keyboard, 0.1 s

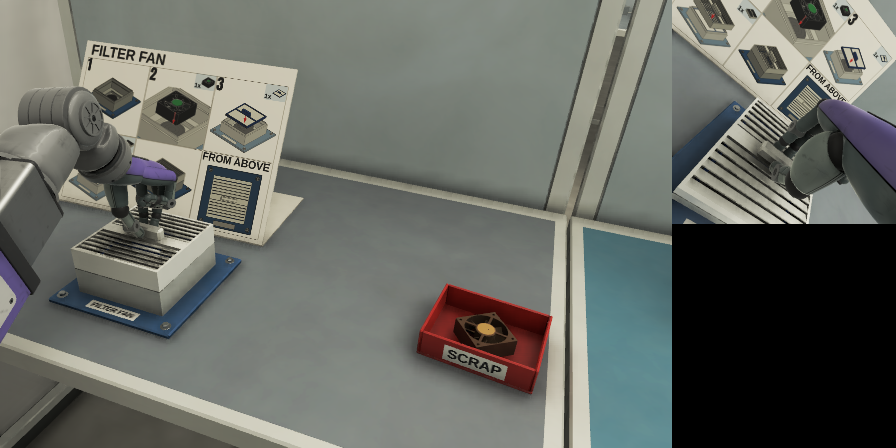R -257 417 692, 3 100 1, 32 -2 95, 9, tips 14 36 121, 23 61 122, 6 60 122, -8 29 64, -17 31 56. Base. Camera 514, 2 50 87, 100 -5 0

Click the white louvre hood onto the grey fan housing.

> f1 x9
